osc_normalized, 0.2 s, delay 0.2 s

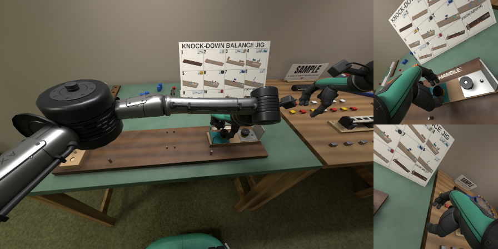R 474 -469 145, 0 0 -100, 98 -21 0, 46, tips 15 16 124, 24 78 126, 7 77 125, -10 40 66, -21 39 59. L 450 -176 74, 1 -1 -100, -97 -24 -1, 35, tips 15 -21 124, 24 -72 125, 6 -72 125, -10 -40 66, -21 -39 59. Base. Head -5 38. Camera 146 -8 434, 69 -7 -72, -9 -100 1

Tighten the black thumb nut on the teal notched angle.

[0.000, 0.000, 0.000, 0.000, 0.000, 0.000, 0.03, 0.000, 0.000, 0.000, 0.000, 0.000, 0.000, 0.000, 0.000, 0.000, 0.000, 0.000, 0.000, 0.000, 0.000, 0.000, 0.000, 0.000, 0.000, 0.000, 0.000, 0.000, 0.40, 0.005, -0.042, -0.006, 0.000, 0.019, 0.000, 0.000, 0.013, 0.000, 0.000, -0.006, -0.013, 0.000, 0.001, -0.006, 0.000, 0.000, 0.000, 0.000, 0.000]
